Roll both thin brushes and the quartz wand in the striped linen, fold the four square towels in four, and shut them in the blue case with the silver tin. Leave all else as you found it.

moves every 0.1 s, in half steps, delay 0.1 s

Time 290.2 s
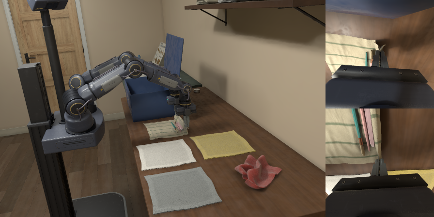C520 R523666634502600500598498520001e457568611 L512666683503600501598497520002e441570688

R480498495501500489500 L481498497502500491500
R483500496502500491500 L483500498502500491500
R483500496502500491500 L485500498504500491500
R483500496502500491500 L485500498504500491500
R483500496502500491500 L483502498502500491500
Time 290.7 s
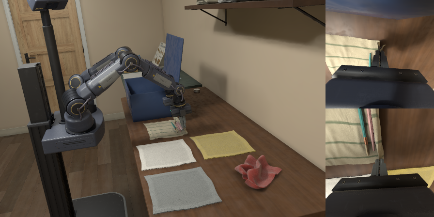C520 R518666633511599502597489520001e453560610 L508666683511599503597488520002e437562687

R485502498501500489500 L483502498501500489500
R485504498501500489500 L485502498501500489500
R487504497501500489500 L487504497502500491500
R486504495502500491500 L487504499502500491500
R487504497502500491500 L487504499502500491500
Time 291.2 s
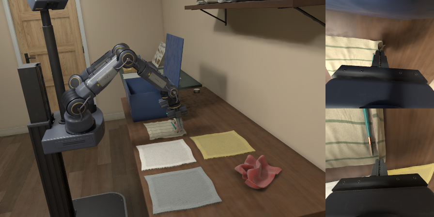C520 R515667632519598504596480520001e450555610 L504667682520598504596480520002e434557685

R487504497501500489500 L487504499502500491500
R487504497501500489500 L487504497504500491500
R487504497502500491500 L487502497504500491500
R489502497502500493500 L489502499502500491500
R491502498500500494500 L492502500500500494500
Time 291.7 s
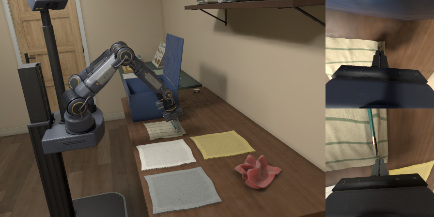C520 R512669631528596506594472519001e447552611 L501669681528596506594472519002e432554681

hold
L498498500
hold
hold
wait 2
R496500499 L496500499
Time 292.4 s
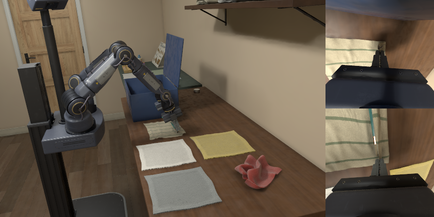C520 R511669631530595506593469519001e447552612 L500669681530595506593469519002e431554680

R491500498 L492502500
R489502497502500500500 L489504499
R487504497 L487504497
R487504497 L487506497
R487506497 L487506497
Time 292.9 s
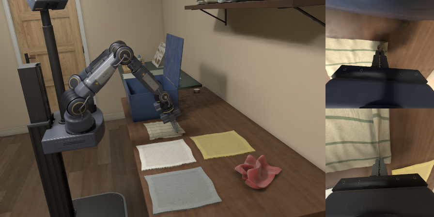C520 R509670631530595507593469519001e447551611 L498670681530595506593469519002e431553680

R489506497 L487508497
R489508497 L487510497
R489510499 L489510499
R489510499 L489510499
R491508498 L489508499
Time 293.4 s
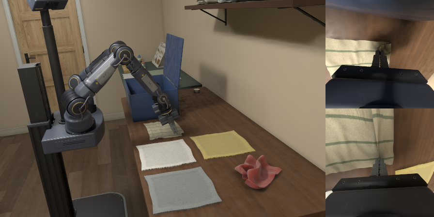C520 R506672630530595507593469519001e447552612 L496673680530595506593469519002e431554678

R493508498 L492506500
hold
hold
hold
hold
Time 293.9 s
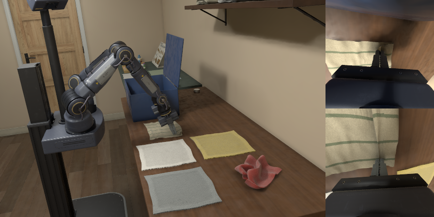C520 R505674630530595507593469519001e447552612 L495674680530595506593469519002e431554678

hold
R496498499500500498514 L496498499500498500514
R493496498500500498516 L494496500500498500516
R491496498 L492496500
R491494498500500500520 L491494498500500498520
R492494500 L491494496
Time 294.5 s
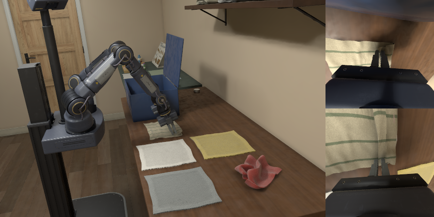C520 R504673630531595507593469519016e446551612 L494674680530595506593469520012e431554678

R492494500 L491494498
R491494498 L491494498
R491494498
R494496500 L494496500
hold
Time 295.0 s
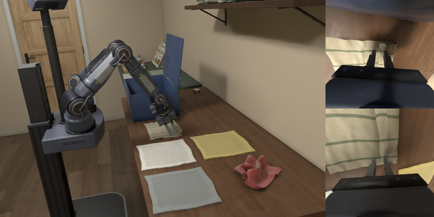C520 R503672629531595507593469519021e445550612 L492672679531595506593469520022e429552677

hold
hold
hold
hold
L500500498
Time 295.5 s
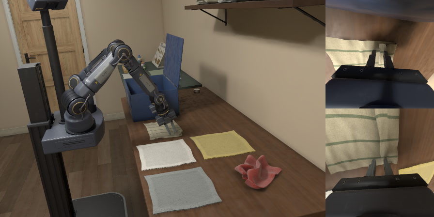C520 R502672629531595507593469519021e445550612 L492672679531595506593469520022e429552677

hold
hold
hold
R496490499 L496490501
R491482498 L492482500500502502500
